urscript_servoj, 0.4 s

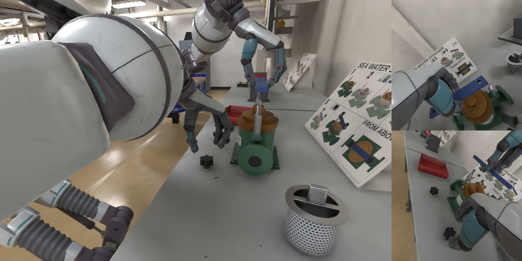R joints 135 52 -88 139 -111 72 -119, 562 -52 78, 0 0 -100, 86 51 0, 55, tips 22 20 153, 30 96 154, 6 96 155. L joints 132 37 -68 112 71 -94 57, 721 34 234, 0 0 -100, -97 23 0, 23, tips 21 -36 153, 29 -79 154, 5 -79 154. Torso joints 281. Camera 574 -556 323, -8 92 -38, 100 7 -4
servoj([2.3527, 0.9135, -1.5293, 2.4258, -1.9395, 1.2551, -2.0814]) # right
rq_move(137) # right
set_thumb([0.022, 0.020, 0.153]) # right
set_index([0.030, 0.096, 0.154]) # right
set_middle([0.006, 0.096, 0.155]) # right
servoj([2.3041, 0.6437, -1.1821, 1.9469, 1.2455, -1.6383, 1.0024]) # left
rq_move(207) # left
set_thumb([0.021, -0.036, 0.153]) # left
set_index([0.029, -0.079, 0.154]) # left
set_middle([0.005, -0.079, 0.154]) # left
set_torso([0.281])

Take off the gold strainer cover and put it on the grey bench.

servoj([2.4866, 0.8303, -1.4572, 2.2925, -1.7707, 1.3468, -2.0851]) # right
rq_move(161) # right
set_thumb([0.022, 0.024, 0.153]) # right
set_index([0.030, 0.091, 0.155]) # right
set_middle([0.006, 0.092, 0.155]) # right
servoj([2.2836, 0.7728, -1.1518, 1.9247, 1.2773, -1.5945, 0.8620]) # left
rq_move(239) # left
set_thumb([0.023, -0.055, 0.147]) # left
set_index([0.029, -0.067, 0.150]) # left
set_middle([0.007, -0.072, 0.151]) # left
set_torso([0.279])
